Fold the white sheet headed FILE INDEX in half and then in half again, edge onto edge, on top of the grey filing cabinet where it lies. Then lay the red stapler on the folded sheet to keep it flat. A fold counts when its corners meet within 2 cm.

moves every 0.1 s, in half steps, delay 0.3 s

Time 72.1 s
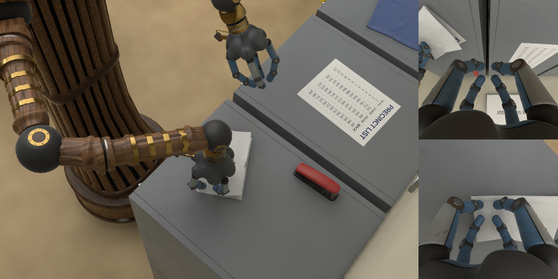C562 R514841390500600500582500557036t500471679i528500679m500527679r473500679e412753371 L550803456543583464501539592028t500524679i524500679m500476679r476500679e557720575

R498508513501464498500t500498501
R499508512501464498500i500499500
R499508512501464498500t500499501
R500508514501466498500i500498500
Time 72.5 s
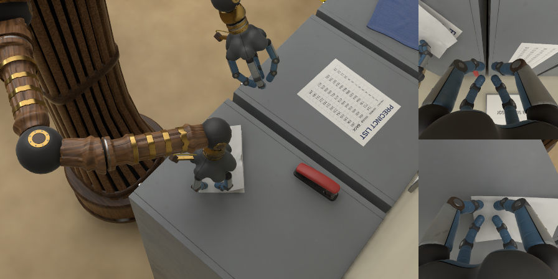C562 R513841391500600500566500576037t500471680i528502679m500527679r473500679e412754371 L550803456543583464501539592028t500524679i524500679m500476679r476500679e557720576

R500508514501466498500t500500501
R498508513501464498500i500498500
R498508513503464499500t500500501i500498500m501500500
R498508513503464499500t500499500
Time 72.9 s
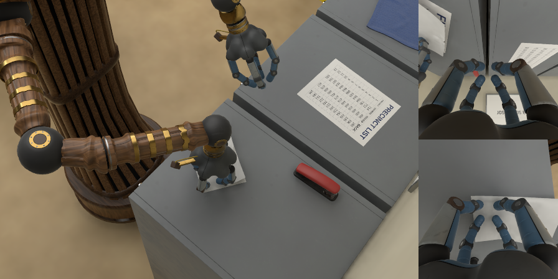C562 R514841393500600499544500590037t500471680i528502679m499527679r473500679e412755371 L550803456543583464501539592028t500524679i524500679m500476679r476500679e557720576

R498508513503464499500t500499500
R498508513503464499500t500499500i499500500
R498508513500464500500
R498508513500464500500
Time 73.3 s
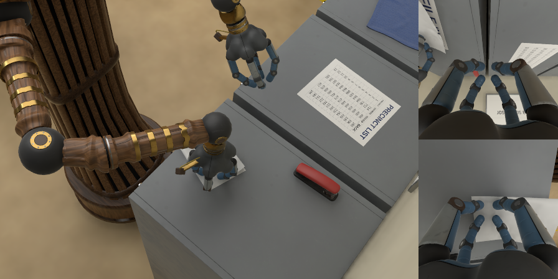C562 R514841395500600500518500598035t500472679i528500679m500527679r473500679e413756371 L550803456543583464501539592028t500524679i524500679m500476679r476500679e557720576

R498508513501466498500t500501500r499501500
R498508513501466498500i499501500
R498508513502464501500
R498508513502464501500
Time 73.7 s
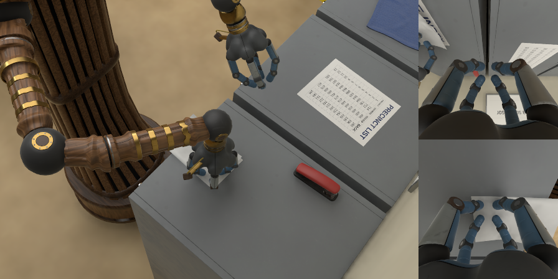C562 R514841397500600500491500600036t500472679i528500679m500527679r473499679e413756372 L550803456543583464501539592028t500524679i524500679m500476679r476500679e557720576

R498508513500464500500
R498508513500464500500
R498508513501464498500
R498508513501474498500
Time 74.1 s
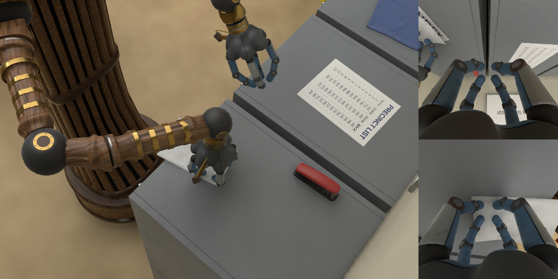C562 R514841399500600500465500594035t500473679i527500679m500527679r473500679e414757372 L550803456543583464501539592028t500524679i524500679m500476679r476500679e557720576

R497508508500488500500
hold
Rm502501501
hold
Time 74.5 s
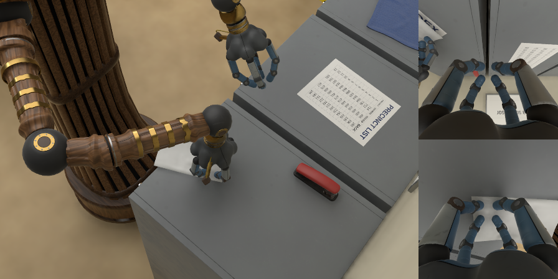C562 R514841401501600500444501583035t500473679i527500679m500527679r473500679e414758372 L550803456543583464501539592028t500524679i524500679m500476679r476500679e557720576

R497494501i500499500
R498484503
R497466501m499500500
R493442493
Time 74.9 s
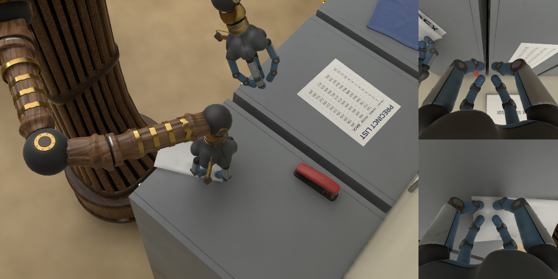C562 R514841401500600500443500582035t500473679i527500679m500527679r473500679e414758372 L550803456543583464501539592028t500524679i524500679m500476679r476500679e557720576

R492438487e500470500
R494466494e502482501
hold
hold
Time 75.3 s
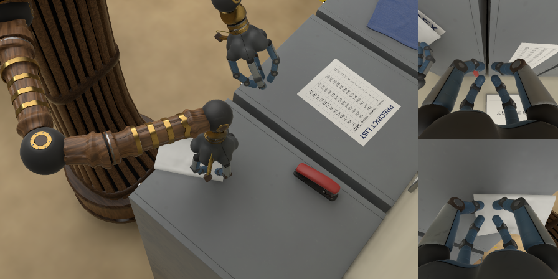C562 R514832399501600500443501582035t500473679i527500679m500528679r473500679e413755371 L550803456542583464501539592028t500524679i524500679m500476679r476500679e557720576

R498500499
hold
hold
R496498499
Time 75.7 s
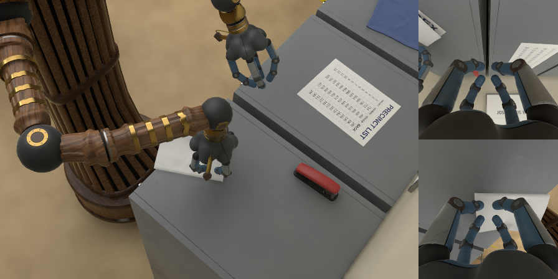C562 R514829399501600500443500582035t500473679i527500679m500528679r473500679e412752371 L550803456543583464501539592028t500524679i524500679m500476679r476500679e557720576

R495498497
hold
hold
R499500502503504502500t500501500i499500500m500499500 L489500498r499500500
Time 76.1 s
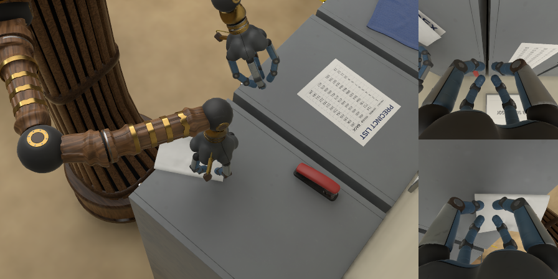C562 R514829398500600500443500582035t500473679i527500679m500528679r473500679e412752371 L550803456542583464501539592028t500524679i524500679m500476679r476500679e557720576

R502498497515526510500t500506500i494500500m500493500r506500500 L450506478496500495500t500506500i506500500m500494501r494500500
R504498493527552518500t500511500i489500500m500488500r511500500e531522511 L404510457491500489500t500511500i511500500m500489501r488500500
R503498488533562522500t500507497i490500496m500489495r510500496 L381514444489500488500t500516500i516500500m500484500r484500500
R502498487535564523500t500502500i498500500m500497499r502500500 L378514442490500486500t500517500i518500500m500482500r482500500e494520359
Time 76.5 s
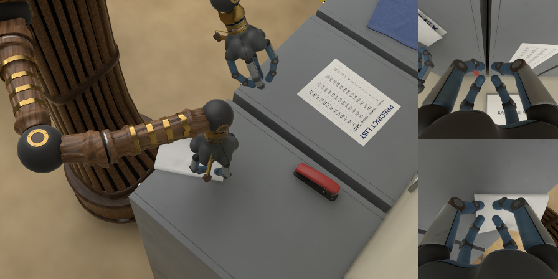C562 R514829398499600502446497584034t500474679i527500679m500527679r473500679e412752371 L548803455543583463501540592029t500524679i524500679m500476679r476500679e557720575

R502500487532564524500t500502501i497500501m500498501r503500501 L378514445492500487500t500517500i519500500m500482500r482500500
R501500491532562524500t500508497i489500495m500490495r510500495e515534510 L379512447491500489500t500517500i519500500m500482500r482500500
R501500496533560522500t500501500i499500500m500499500r501500500e510532507 L384512451489500488500t500513500i515500500m500485500r485500500
R502498494532560521500t500503499i495500498m500495498r504500498 L387512453489500488500t500508500
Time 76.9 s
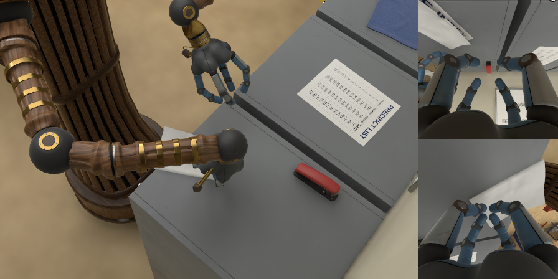C562 R515829397490595530493469595016t500482678i518500678m500517678r481500678e417758373 L523806443550575457506547588066t500544679i542500679m500458679r458500679e556722550

R502498494530560523500t500498502i503500503m500504503r496500503 L387512453491500489500e432532358
R502498494530560523500t500502499i497500499m500497499r503500499 L387514453491500489500e420534364
R501500496532562521500t500498501i503500502m500503502r498500502 L388522456492500487500e413540372
R501502496532562521500i502500501m500502501 L389532461490500486500
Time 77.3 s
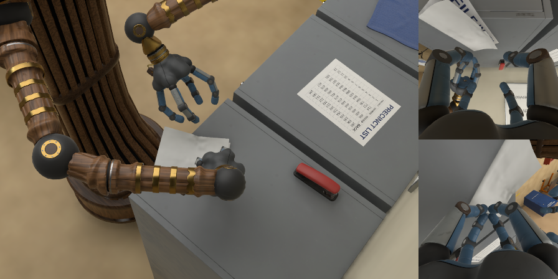C562 R516829395494582557542450576007t500486678i513500677m500513677r486500677e417765374 L498809431557567451510553584099t500559679i559500679m500441679r441500679e546726516

R499518497522542514500 L401556486e398516400
R499540504 L421586514e397484421
R503544509503502499500 L452604525e413494439
R503536509 L477612523e449542458
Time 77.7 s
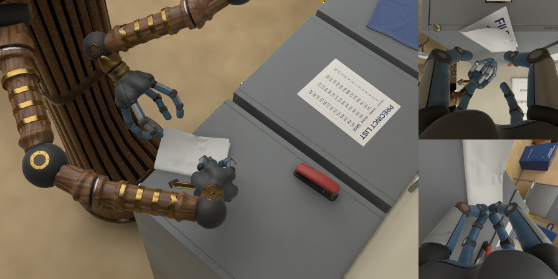C562 R517829394512568573577447536011t500484679i515500679m500515678r484500679e409774372 L474815421563558447515557581100t500560679i560500679m500440679r440500679e525735486

R503528507 L492578516
R502520504 L499530509
R499512502
R496510502r500499500
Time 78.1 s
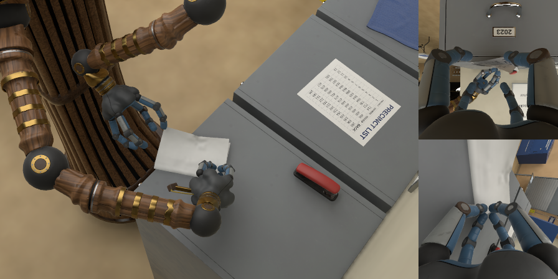C562 R517838394513566574578447533012t500484679i515500679m500516679r484500679e408780373 L464838425563557447515558580100t500560679i560500679m500440679r440500679e505738471

R495510504 L498498503500500500500
hold
Rt500495502r498495501
Rt500494503 L501498503
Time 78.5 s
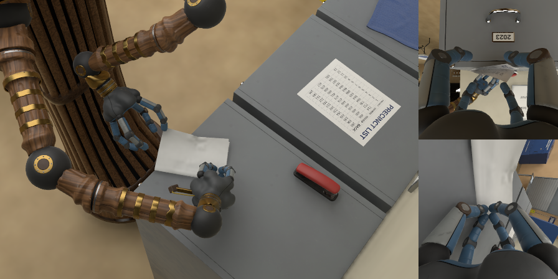C562 R518840394514566574578447533009t500487677i515500679m500516679r486503678e409782373 L464839425563557447515558580100t500560679i560500679m500440679r440500679e505740470

Rr497493502
Rt500493504
Rt500492504r496493502 L501498503
Rt500492504r496492502 L503498507
R498508503
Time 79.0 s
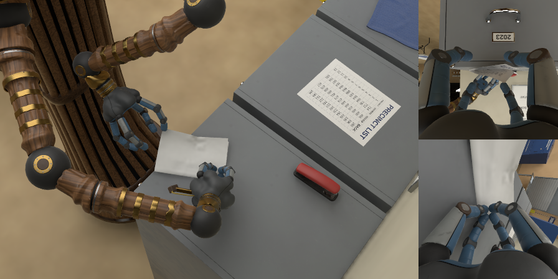C562 R518840394514565574578446533009t500487677i515500679m500516679r486503678e409782373 L464839425563557447515558580100t500560679i560500679m500440679r440500679e505740470

Rt500491505r495492502
Rr495491502
Rt500490505
Rr494492503
Rt500489505 L498498499t500504500i504500500m500496500r496500500
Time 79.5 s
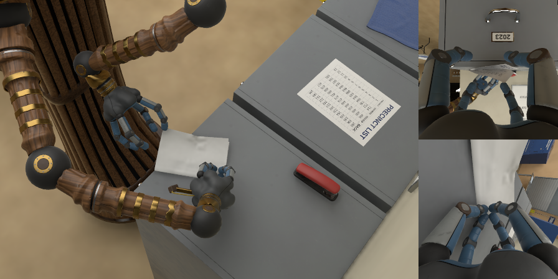C562 R518840394514565574578446533010t500487677i515500679m500516679r486502678e409782373 L464839426563557447515558580100t500560679i560500679m500440679r440500679e505740470

Rr493492503 L498496492
Rt500489505 L509498487498500499500
Rt500488505 L526500483
Rr492492503 L536500483497500498500
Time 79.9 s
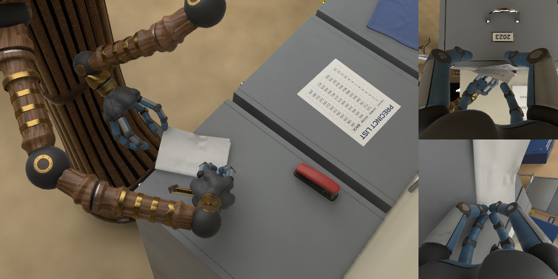C562 R518840394514565574578446533010t500486678i515500679m500516679r486500678e409782373 L464839425563557447515558580102t500561679i561500679m500439679r439500679e505740470

L540500483495500497500
Rt500488505 L541500482
Rr491492504 L539500481498502496500
Rt500487506 L531500487
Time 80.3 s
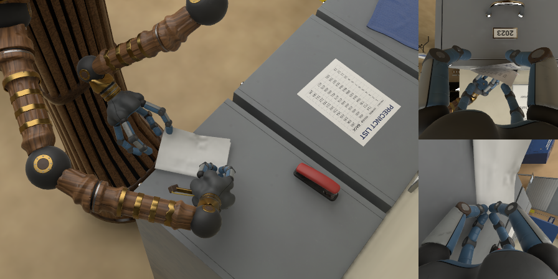C562 R518840394514565574578446533011t500486678i515500679m500516679r486500678e409782373 L469839421564556446515559579107t500563679i564500679m500436679r437500679e507739472

Rr491493504 L514500497498500499500
hold
Rr490493504
Rt500487506
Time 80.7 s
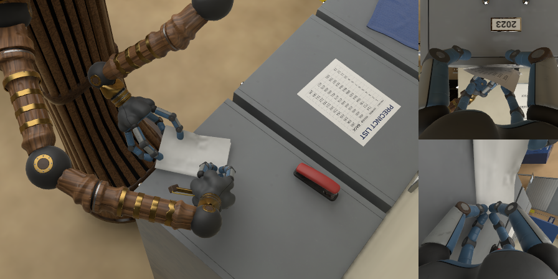C562 R518840394514565574578446533011t500485678i515500679m500516679r486500678e409782373 L477839417565553445518560578107t500564679i564500679m500436679r437500679e510737474

Rr490493505 Lt500498500i499500500m500501500r501500500
L501500506t500495500i495500500m500505500r505500500
Rt500487506 L502502508499502502500t500495500
Rr490494504 L501502506496504502500t500494500i495500500m500505500r505500500
Rr489494504 L502502504496502502500t500494500i495500500m500505500r505500500
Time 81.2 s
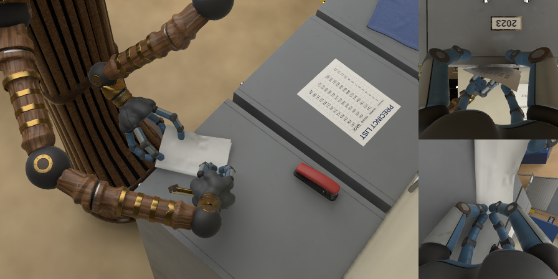C562 R518839394514565574578446533011t500485679i515500679m500516679r485499678e409782373 L477839417565553445517560578107t500563679i564500679m500437679r437500679e510737474

Rt500487505 L501502503496500502500t500494500i495500500m500505500r505500500
L501502503496500502500t500494500i495500500m500505500r505500500
L501502503496500502500t500494500i495500500m500506500r505500500
L501502503t500494500i495500500m500505500r505500500
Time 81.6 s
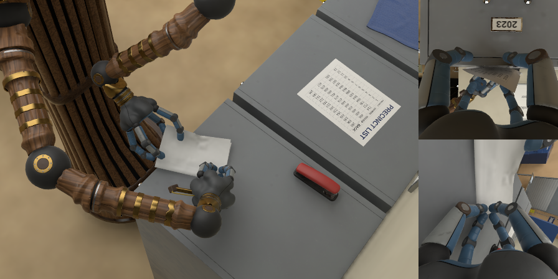C562 R518839394514565574578446533011t500485679i515500679m500516679r485499679e409782373 L477840417563553443518562577094t500556679i558500679m500442679r442500679e511737475

Rr489494505 L501502503498500503500t500494500i495500500m500505500r505500500
Rr488494505 L501502503496498502500t500494500i495500500m500505500r505500500
L502502504496498502500t500494500i495500500m500505500r505500500
Rr488495505 L501502503496500502500t500494500i495500500m500505500r505500500
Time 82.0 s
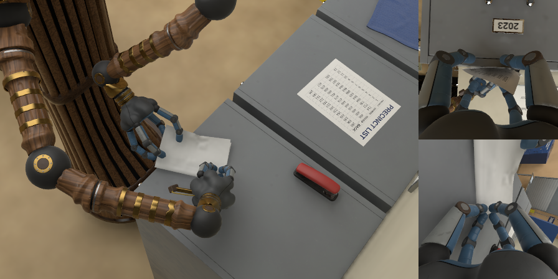C562 R518839394514565574578446533012t500485678i515500679m500516679r485499678e409782373 L477840417562552442517564575079t500548679i552500679m500449679r449500679e512738475

Rt500488505 L501502503496500502500t500494500i495500500m500505500r505500500
Lt500494500i495500500m500505500r505500500
L501500503498500503500t500494500i495500500m500505500r505500500
L501498503496500502500t500494500i495500500m500505500r505500500
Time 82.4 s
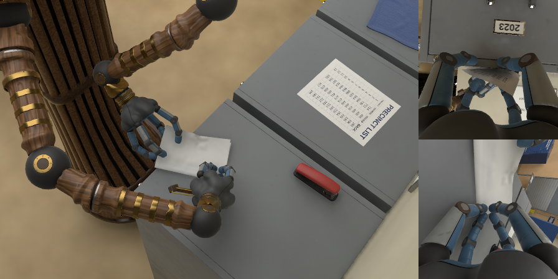C562 R518839394514565574578446533012t500484678i515500679m500516679r485500679e409782373 L478841417562552441515566573066t500540679i546500679m500455679r454500679e513739475

Rr487495505 L501498503496498502500t500494500i495500500m500505500r505500500
Rt500489505 L499500504498498503500t500494500i495500500m500506500r505500500
L501500503498500503500t500494500i494500500m500506500r505500500
L501500503496500502500t500494500i494500500m500506500r505500500
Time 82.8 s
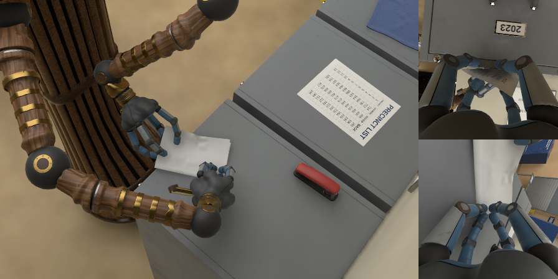C562 R518839394514565574578446533012t500484678i515500679m500516679r485500679e409782373 L478841417561551440514568572052t500532679i540500679m500461679r460500679e513740476

Lt500494500i494500500m500506500r506500500
L501500503496498502500t500494500i494500500m500506500r506500500e511508505
Lt500494500i494500500m500506500r506500500e513510506
Rr487495506 L501498503496500502500t500494500i494500500m500506500r506500500
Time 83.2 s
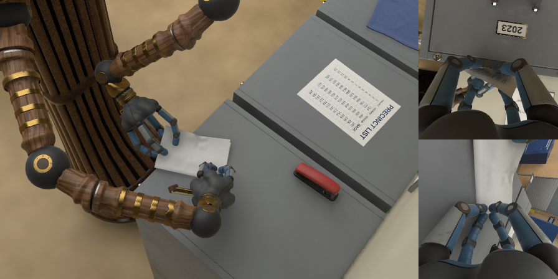C562 R518839394514565574578446533012t500485678i515500679m500516679r485500678e409782373 L478841417560551439511570571038t500525679i533500679m500467679r466500679e514740476

Rt500490505 L501498503496498502500t500494500i494500500m500506500r506500500
Rr486495506 L502496504t500494499i494500499m500506499r506500499
L501496503496498502500t500494499i494500499m500506499r506500499
L501496503t500495500i494500500m500506500r506500500
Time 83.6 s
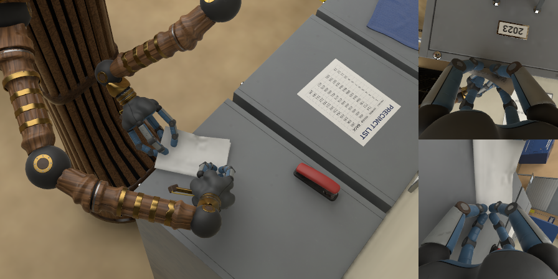C562 R518839394514565574578446533012t500484678i515500679m500516679r485500679e409782373 L478841417560551438510572569023t500517679i526500679m500474679r473500679e515742477

L501496503496500502500t500496500i495500500m500505500
L501494503496500502500t500495500i495500500m500505500r505500500
L501496503496498502500t500494501i494500500m500506500r506500500
L501496503t500494501i494500500m500506500r507501500
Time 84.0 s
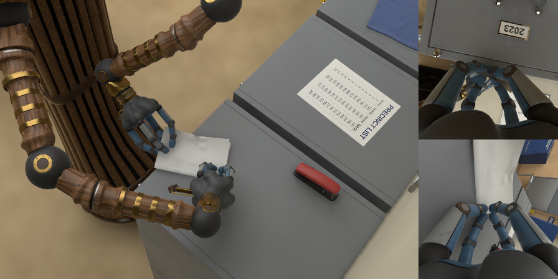C562 R518839394514565574578446533011t500485679i515500679m500516679r485500679e409782373 L478841417560551438508573568009t500510679i519500679m500481679r480500679e516742477

L501496503499498502500i493500499m500507499r508501498
L501496503498498503500i491501498m500508498r510501497
Rr485495505 L501496503496498502500i490501499m500510500r506501497
L501496503496498502500i488500500m500506499
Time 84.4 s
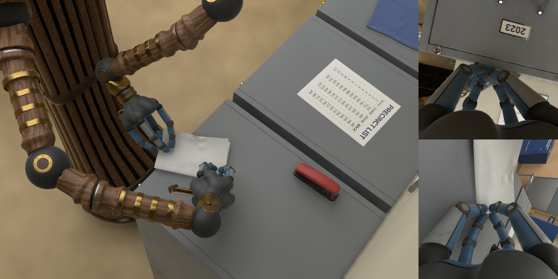C562 R518839394514565574578446533011t500485679i515500679m500516679r485500679e409782373 L478840417560550438506575566001t500506682i515499681m500486680r483499681e517742477

Rt500490505 L501496503i487500497m500504496
L501496503496498502500t500487494i483500489m500516491r516501492
L501496503t500479489i472500480m501528484r527501485
Rr485494506 L501496503499498502500t500472483i463500470m501538475r536501476
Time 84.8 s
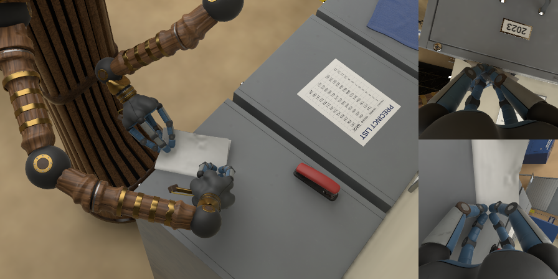C562 R518839394514565574578446533011t500485679i515500679m500516679r484500678e409782373 L478839417560550437503577564000t500508683i514500684m500488684r483499682e517742478

L501496503499498502500t500472483i463500472r536501476
Rt500490504
L501500503
hold
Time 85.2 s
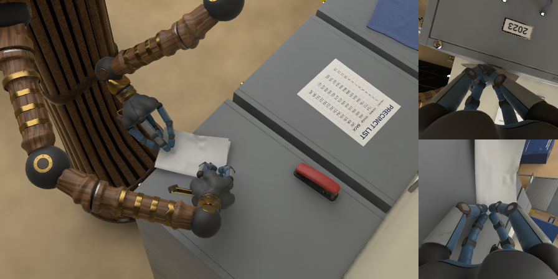C562 R518840394514565574578446533011t500485679i515500679m500516679r484501678e409782373 L478838417560550437502578563000t500507682i513500683m499489682r485499681e518742478

Rr485494507
hold
Rr485493507
hold
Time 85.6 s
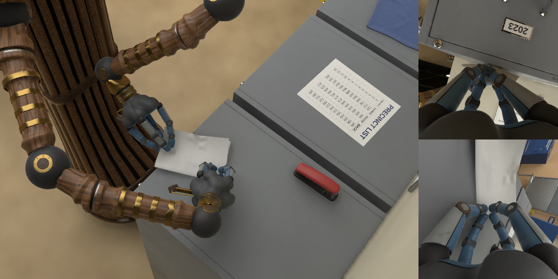C562 R518840394514565574578446533011t500485678i515500679m500516679r484500678e409782373 L478838417560550437501578563000t500506682i512500683m498489682r485499681e518743478

hold
hold
L512480501505500525500
L524462500510500550500
L533454501511500558500
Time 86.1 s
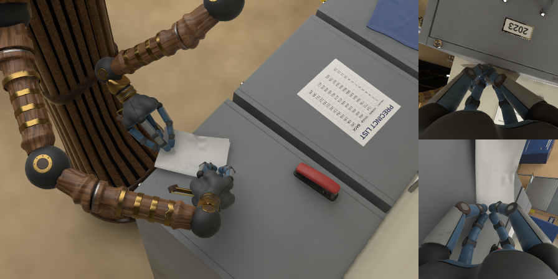C562 R518839394514565574578446533012t500484679i515500679m500516679r485500679e409782373 L478838417560550437501578563000t500506682i512500683m498489682r485499681e518743478

L534456499510500557500
L535456495510500560500
Rr484493505 L539458492510502560500m502537475e582492637
L543462493510502560500e568510628
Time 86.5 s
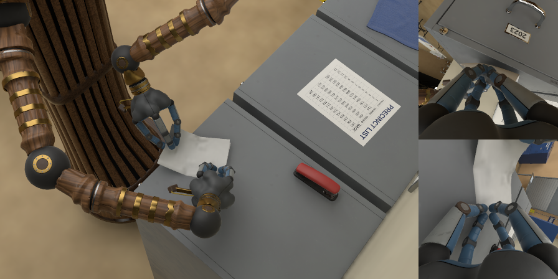C562 R518839394514565574578446533012t500484679i515500679m500516679r485500679e409782373 L482832417540571442475569568000t500506682i512500682m498489682r485498681e533734494

L548468494511502563500
L550474490509500562500
Rt500492504 L550478490508500556500
L550484490508500556500e530592559
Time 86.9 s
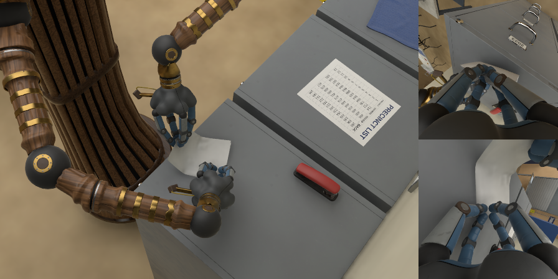C562 R518839394514566574578446533012t500484678i515500679m500516679r484500679e408782373 L489825416505586450450546573000t500506682i512500682m498489682r485498681e550731521

L553490490509500559500e525628548
Rr485493506 L541496493506500545500e514604526
Le503548507
L499500502499502504500
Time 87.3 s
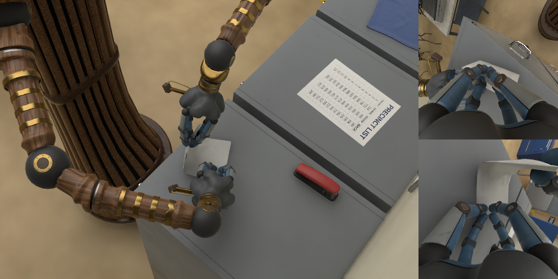C562 R518839394514566574578446533012t500485678i515500679m500516679r484500678e408782373 L499820413469584456436515575000t500506682i512499682m498489683r485497681e558742539

Rr485494507 Li464501474
hold
hold
Rr484494506
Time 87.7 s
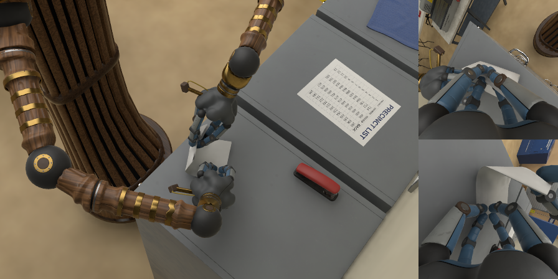C562 R518839394514566574578446533012t500484679i515500679m500516679r484500678e408782373 L502820413456580458435504576000t500506682i512499682m497489683r485497681e560755543

L502500501
Rt500493504 L501502498500498500500
hold
hold
hold
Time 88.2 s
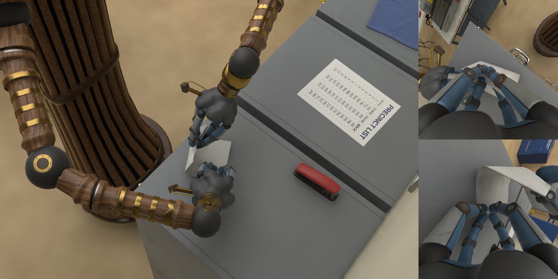C562 R518839394514566574578446533012t500484679i515500679m500516679r485500679e408782373 L502820413456580458435504576000t500506682i512499682m497489683r485497681e560755543

Rt500492503
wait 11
R498506503e512494503
R498500503
R498494503r484494506
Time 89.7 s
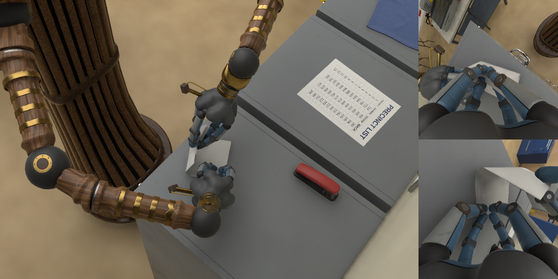C562 R518839394514566574578446533012t500485679i515500679m500516679r485500679e408782373 L502820412456580458435504576000t500506682i512499682m497489683r485497681e560755542

R496492502
R495492497t500498501
R493492486t500503499r490497504 L499498504501500503500
R490492462t500505498r494498502 L509498501503500517500
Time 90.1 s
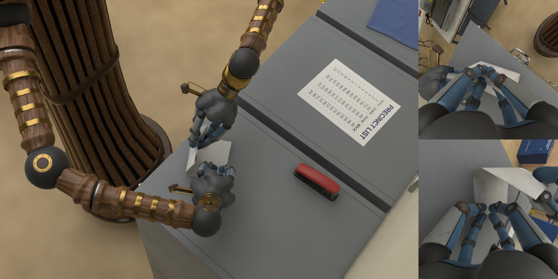C562 R518838394514566574578447533016t500480681i515500679m500516679r481498680e408780373 L502821412456580458435504576000t500506682i512499682m497489683r485497681e560755542

R486492442t500505498r498499501 L521498497506500531500
R488492439t500503498r502500499 L528502497507500536500
R490490447r508503497e532482510 L528504497506500538500
R491492470r510504496 L526506498506500538500
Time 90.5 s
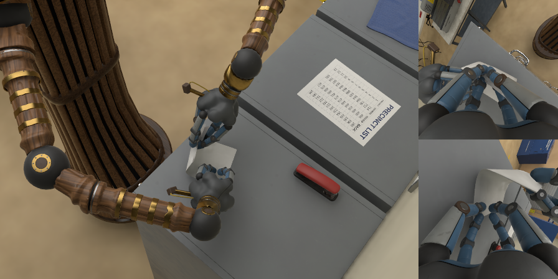C562 R517837389514566574578447533015t500481681i515500679m500516679r473496684e408779373 L503820412452578459434500576000t500506682i512499682m497489683r485497681e560758543

R493494488497500501500r509503496 L522506500505500535500
R496496499 L512504503504500522500
hold
hold
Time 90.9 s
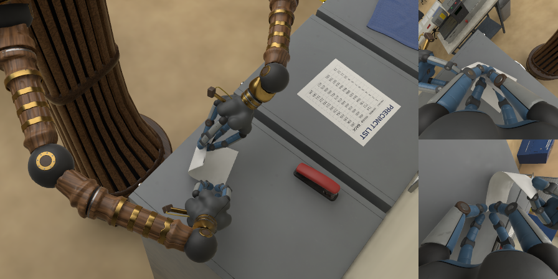C562 R515835377514566574578447533012t500484679i515500679m500516679r479498681e411777373 L509821411432564463438477575000t500506682i512499682m497489683r485497681e559774542

hold
hold
hold
R501500506
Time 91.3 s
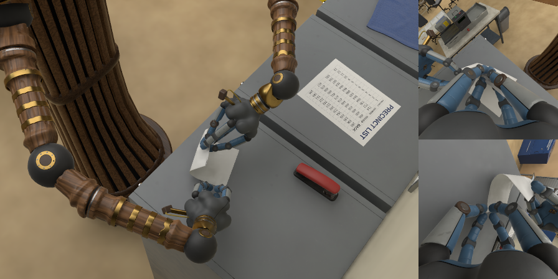C562 R514835377513566574578447533012t500484679i515500679m500516679r484500679e411776373 L510821411426557464440470574000t500506682i512499682m497489683r485497681e557779541

R500498507
hold
hold
hold
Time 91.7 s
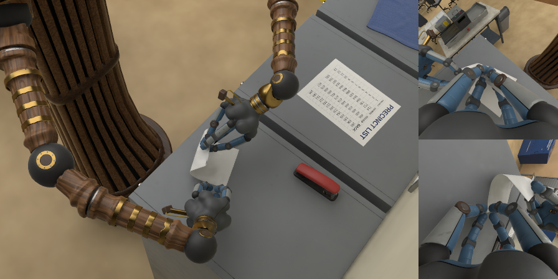C562 R515835377513566574578447533012t500484679i515500679m500516679r484500679e411776373 L510821410426557464440470574000t500506682i512499682m497489683r485497681e557779541

hold
hold
hold
hold
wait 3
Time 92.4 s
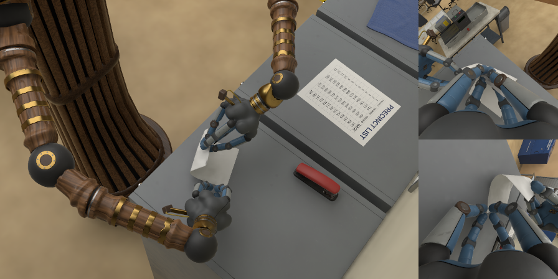C562 R515835377513566574578447533012t500484679i515500679m500516679r484500679e411776373 L510821411426557464440470574000t500505682i512498682m497489683r485497681e557779541

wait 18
R497496501500504500500t500494500i506500500m500506500r494500500 L511500498503502514500
R495494497497508501500t500489500i512500500m500512500r489500500 L520502492504504529500
R493494493497510501500t500484500i517500500m500516500r484500500 L525506488507504536500
R493494493497508501500t500483500i519500500m500518500r482500500 L525508488508502534500
R493494493497508501500t500483500i519500500m500519500r481500500 L527508489509502533500
